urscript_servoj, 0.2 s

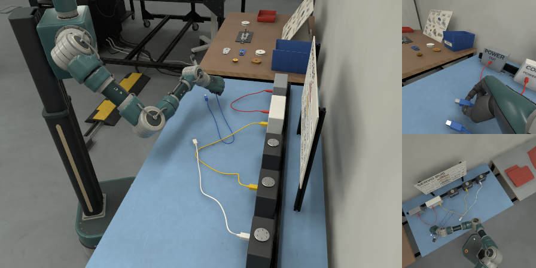R joints 40 23 -55 94 25 -55 68, 602 58 52, 7 48 -87, 100 -3 6, 1, tips 15 35 124, 16 58 125, 6 44 67, -9 40 59, -21 40 53. Torso joints 707. Base. Camera 304 -1222 845, 13 77 -63, 98 -20 -3
servoj([0.7003, 0.4100, -0.9587, 1.6347, 0.4317, -0.9587, 1.1825])
rq_move(252)
set_thumb([0.015, 0.035, 0.124])
set_index([0.016, 0.058, 0.125])
set_middle([0.006, 0.044, 0.067])
set_ring([-0.009, 0.040, 0.059])
set_little([-0.021, 0.040, 0.053])
set_torso([0.707])
set_base([0.000, 0.000, 0.0000])

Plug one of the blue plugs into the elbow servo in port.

servoj([0.7232, 0.4266, -0.9420, 1.6731, 0.4668, -1.0027, 1.1752])
rq_move(255)
set_thumb([0.017, 0.046, 0.121])
set_index([0.018, 0.047, 0.121])
set_middle([0.006, 0.044, 0.066])
set_ring([-0.009, 0.041, 0.057])
set_little([-0.021, 0.041, 0.052])
